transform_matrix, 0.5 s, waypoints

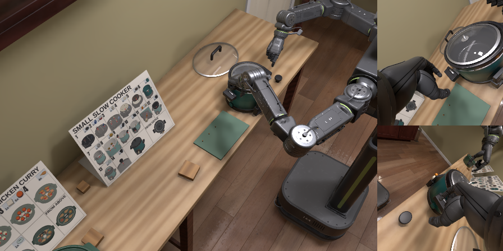R 482 19 147, 0 0 -100, -15 99 0, 31, tips 13 9 105, 13 69 105, 5 36 63, -8 34 56, -18 33 50. L 503 331 200, 0 -1 -100, -91 42 0, 22, tips 13 -15 105, 13 -63 105, 5 -36 62, -8 -34 55, -18 -33 50. Base. Camera 31 1332 1399, 36 -49 -80, -81 -59 0
right matrix: -0.988 -0.153 0.003 0.482 -0.153 0.988 0.003 0.019 -0.003 0.002 -1.000 0.147; gripper: 0.031; thumb: 0.013 0.009 0.105; index: 0.013 0.069 0.105; middle: 0.005 0.036 0.063; ring: -0.008 0.034 0.056; little: -0.018 0.033 0.050
left matrix: -0.420 -0.907 -0.001 0.503 -0.907 0.420 -0.007 0.331 0.007 -0.002 -1.000 0.200; gripper: 0.022; thumb: 0.013 -0.015 0.105; index: 0.013 -0.063 0.105; middle: 0.005 -0.036 0.062; ring: -0.008 -0.034 0.055; little: -0.018 -0.033 0.050
base: 0.000 0.000 0.000

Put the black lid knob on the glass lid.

right matrix: -0.964 -0.265 0.005 0.463 -0.265 0.964 -0.004 -0.028 -0.003 -0.006 -1.000 0.065; gripper: 0.032; index: 0.013 0.070 0.105
left matrix: -0.420 -0.908 -0.001 0.503 -0.908 0.420 -0.006 0.331 0.006 -0.001 -1.000 0.200; thumb: 0.012 -0.015 0.105; middle: 0.005 -0.037 0.063
